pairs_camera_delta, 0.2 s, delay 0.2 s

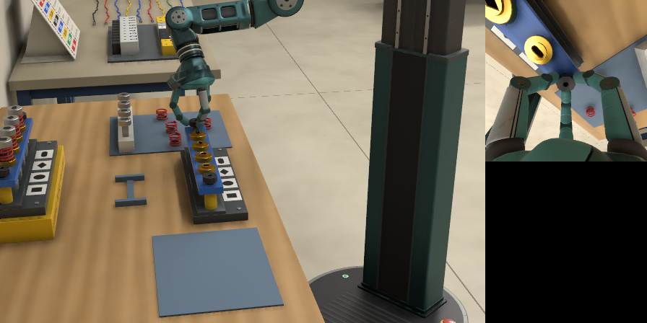R -117 -103 1944, 1 92 39, -51 -33 80, 26, tips 0 -22 152, 19 11 151, -17 10 151. Base. Camera 1627, -1 -92 -40

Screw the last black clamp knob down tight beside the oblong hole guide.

position x=+0 y=+1 z=+0 rotation rx=-0.3 ry=+3.8 rz=+1.3 grip=-15 thumb thumb_x=+0 thumb_y=+9 thumb_z=-3 index index_x=-10 index_y=-7 index_z=-5 middle middle_x=+10 middle_y=-6 middle_z=-5 | base forward=+0 left=+0 turn_left=+0.0
